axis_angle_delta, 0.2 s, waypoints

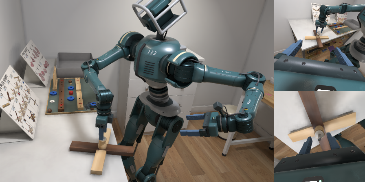R 407 101 110, 0 0 -100, -67 -74 0, 52. L 209 426 302, 49 -79 -37, -85 -53 0, 110. Base. Camera 837 882 796, -55 -71 -44, -81 58 10

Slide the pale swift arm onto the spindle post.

right position: -0.2 -0.5 3.7; rotation: 0.00 0.00 1.00 5.8
left position: 0.0 0.0 0.0
base: 0.0 0.0 0.0
